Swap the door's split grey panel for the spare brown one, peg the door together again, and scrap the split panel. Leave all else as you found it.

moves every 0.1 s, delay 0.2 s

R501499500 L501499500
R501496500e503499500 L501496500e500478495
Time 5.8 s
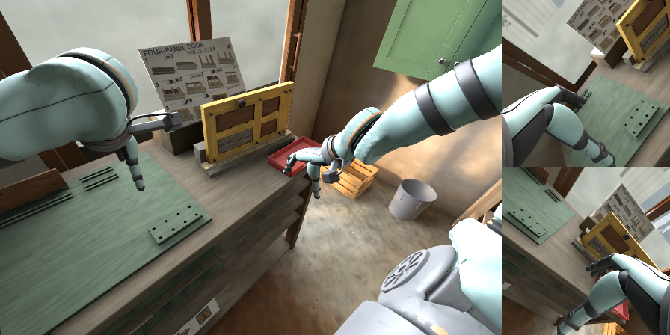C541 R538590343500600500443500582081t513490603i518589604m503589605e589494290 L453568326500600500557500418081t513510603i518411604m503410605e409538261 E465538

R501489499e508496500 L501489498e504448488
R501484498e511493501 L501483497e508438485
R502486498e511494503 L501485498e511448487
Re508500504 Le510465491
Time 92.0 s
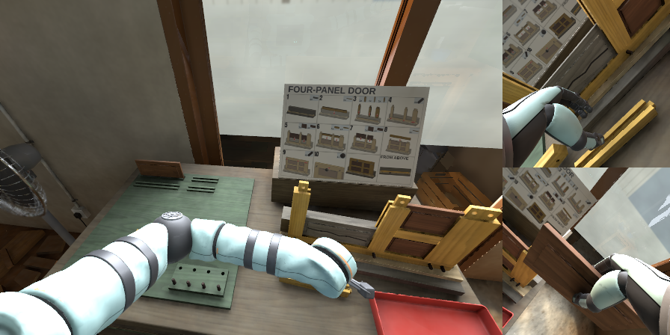C539 R643563302501600499525501597009t513526604i520548606m506549605e630532206 L544632319501600500475500403037t512486605i520436605m505436605e461592310 E514536

L516446523500499500500
L516447523
L515450521501500500500
L512459518
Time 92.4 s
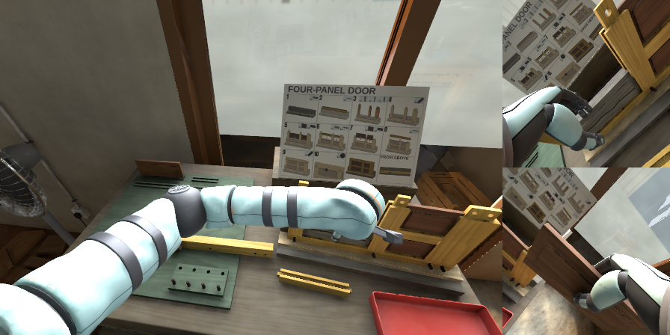C539 R643563301501600499525501597009t513526604i520548606m506549605e630532206 L551612329500600499475499403037t512486605i520436605m505436605e468578315 E514536

L510472515
L506495511
L502518506
L500528501
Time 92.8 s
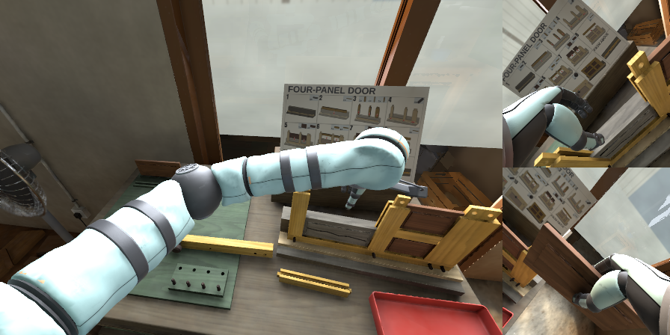C539 R643563301501600499525501597009t513526604i520548606m506549605e630532206 L558594339500600499475499403037t512486605i520436605m505436605e476566315 E514536

L498528499
L497525498
L497520498
L498511498
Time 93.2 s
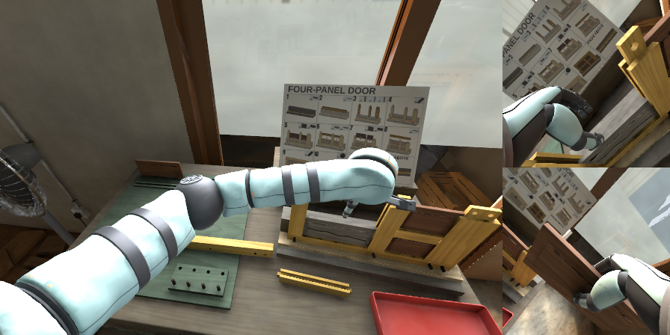C539 R643563301500600499525501597009t513526604i520548606m506549605e630532205 L559606340500600500475500403037t512486605i520436605m505436605e476571313 E514536

hold
hold
hold
Rt504514496m499495498 L497508498t500493500i500505500m500505500
L497518498
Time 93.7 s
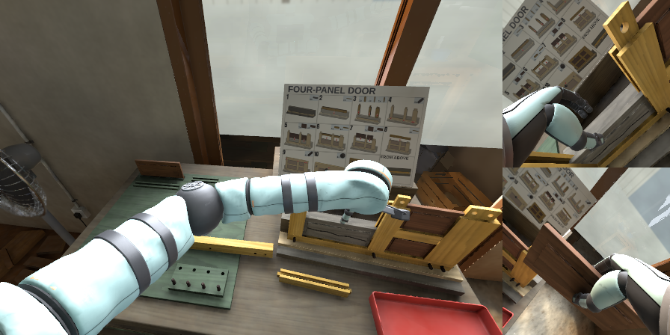C539 R643563301500600499525501597009t513526604i520548606m506549605e630532205 L559610340500600500475500403037t512486605i520436605m505436605e476574313 E514536

L497524497i500505500m500505500
L498527497t500495500i500505500m500505500
L498524498t500495500i500505500m500505500
L497519498t500495500i500505500m500505500
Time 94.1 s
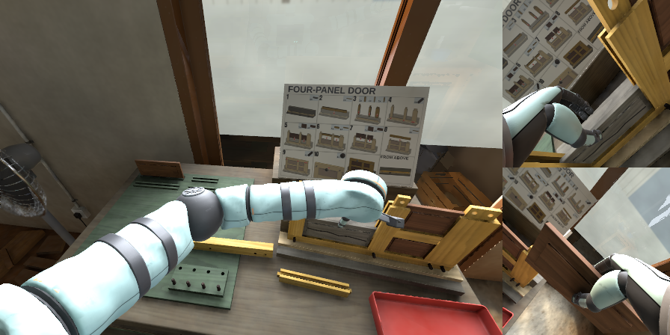C539 R643563301500600499525501597009t513526605i520548606m505548605e630532205 L559618340500600500475500403026t512480605i520441605m505441605e475578312 E514536

L497510498t500495500i500505500m500505500
Lt500495500i500505500m500505500
Rt502514495i498490496 Lt500499500i500505500m500505500
Lm500505500
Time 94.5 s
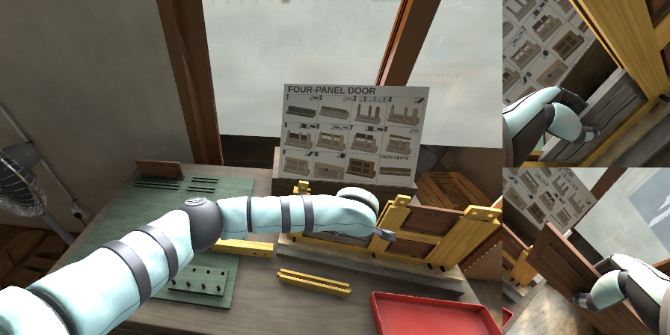C539 R643563301500600499525501597009t514526605i520548606m505548605e630532205 L559626340500600500475500403016t512475605i520446605m505446605e475582310 E514536

Lt501494498i500502499m500501499
Lt501488496i499503498m500502498
L498499498t501484495i499505498m500504497
L498497498m500506497
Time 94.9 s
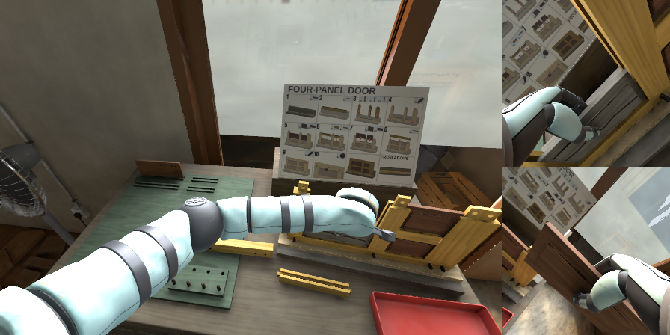C539 R643563301500600499525501597009t513526604i520547606m505548605e630532205 L559626340500600500475500403011t513474605i520450606m505450606e475582310 E514536

L498489498e511489499
L498479499i499506498
L497466499
L497455498
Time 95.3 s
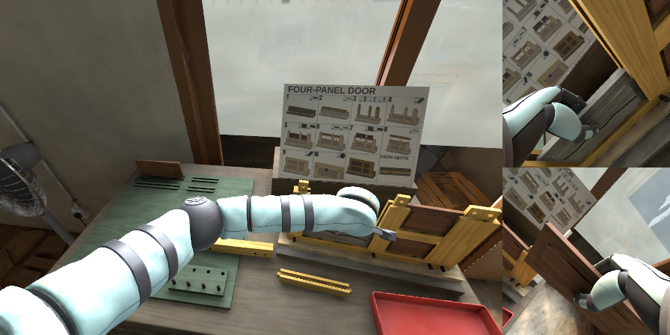C539 R643563301501600499525501597009t513526604i520547606m505548605e630532206 L559625340500600500475500403009t513472604i520450605m506450605e475581311 E514536

L498449498
L498445498
L498444498
L497446498e516466500
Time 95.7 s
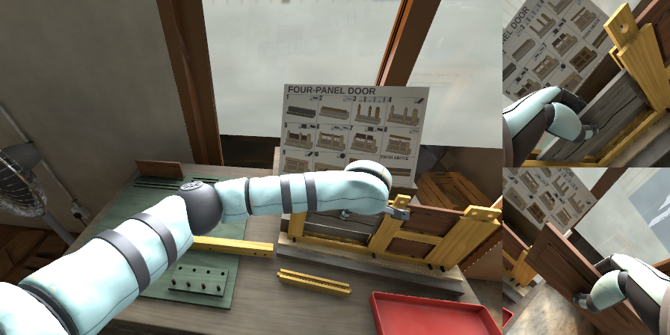C539 R643563301500600499525501597009t513526604i520547606m505548605e630532205 L559610340500600500475500403009t513472604i520450605m506450605e475573313 E514536

L497451498
L497458497
Rt501514496 L496468492
L494476485
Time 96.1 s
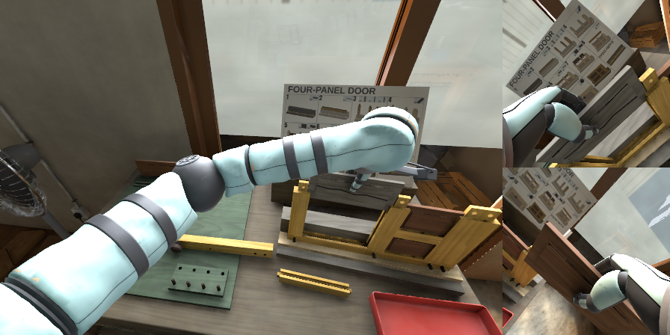C539 R643563301500600499525501597009t513526604i520547606m505548605e630532205 L559584340500600500475500403009t513472604i520450605m506450605e477560315 E514536

L491481474e504477499
L489484464e503474499
R498498496501500500500 L489489466
L491494473
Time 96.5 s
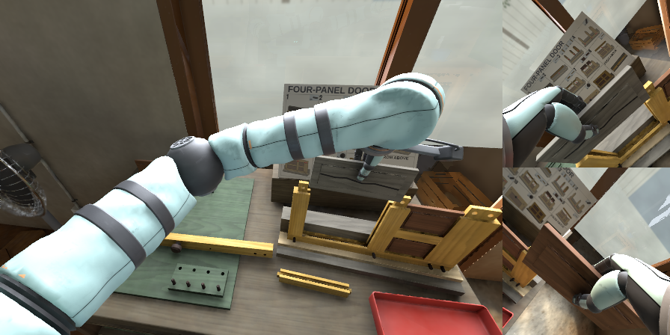C539 R643563301500600499525501597009t512526604i520547606m505548605e630531205 L557573334500600500475500403009t513471604i520450605m506450605e477551316 E514536

L494498484
hold
hold
hold
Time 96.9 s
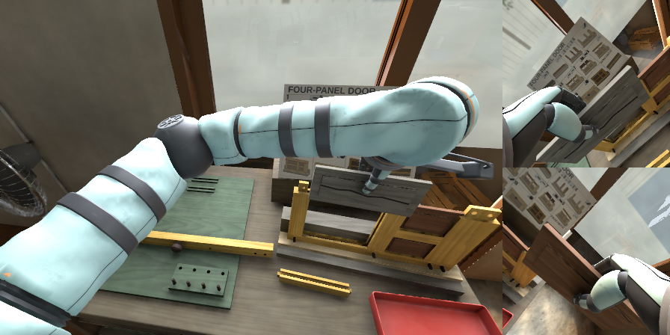C539 R643563302500600500524500597009t512526604i520547606m505548605e630531206 L555571323500600500475501403009t513471604i520450605m506450605e475545317 E514536

hold
Lt502487496
L498498497
L498498497
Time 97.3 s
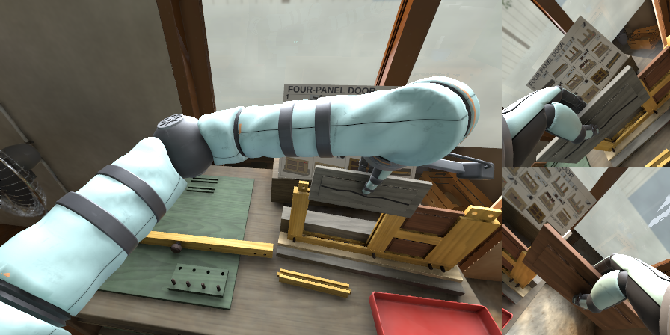C539 R643563302500600500524500597009t512526604i520547606m505548605e630531205 L554571323500600500475500403009t513471604i520450605m506450605e475545317 E514536

Rt503514496
L497499498
hold
R498499496
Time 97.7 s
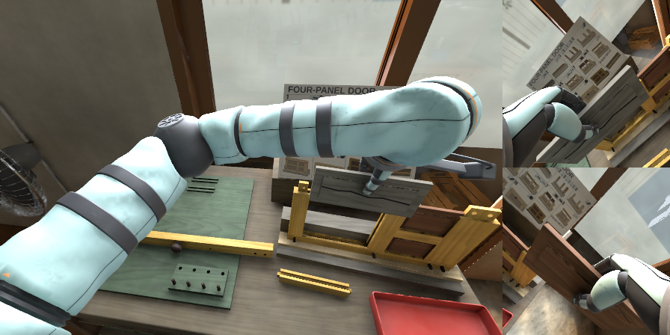C539 R643563302500600500524500597009t512526604i520547606m505548605e630531205 L555571323500600500475500403009t513472604i520450605m506450605e475545317 E514536

B500498500
B499490500
B498479500
B497468500
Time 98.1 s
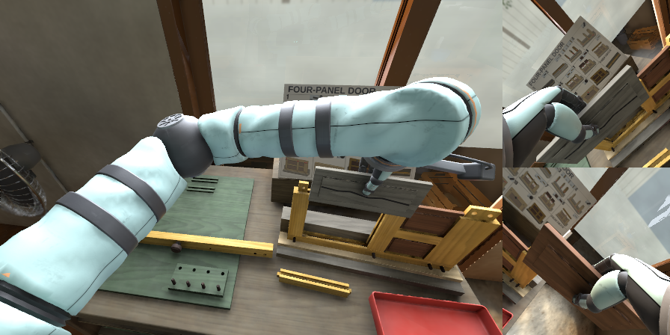C539 R643562302501600500524500597009t512526604i520547606m505548605e631531205 L555571323500600500475500403009t513472604i520450605m506450605e476544317 E514536

B496458501
R511505499 B495450501
R508503501 B494443501
B494440500
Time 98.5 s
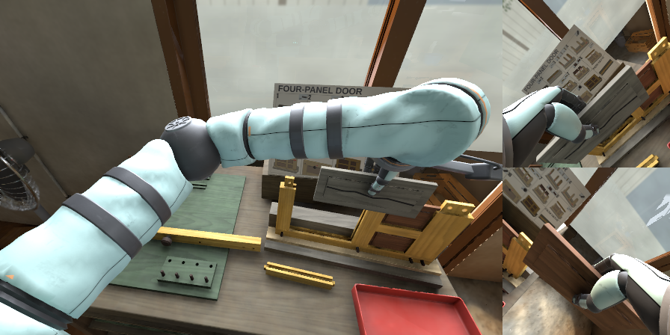C539 R647562302501600500525500597009t512526604i520547606m505548605e637533208 L558570323501600500475500403009t513472604i520450605m506450605e484545317 E514536

B494439500
B494440500
L495497499 B494443500
B494447500
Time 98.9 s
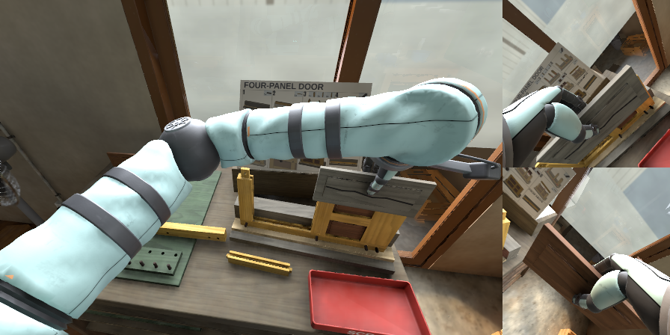C539 R646563303500600500525500597009t512526604i520547606m505548605e630535210 L557571324500600500475500403009t513472604i520450605m506450605e476545318 E514536

B495454500
B497462500
B498472500
B498483500
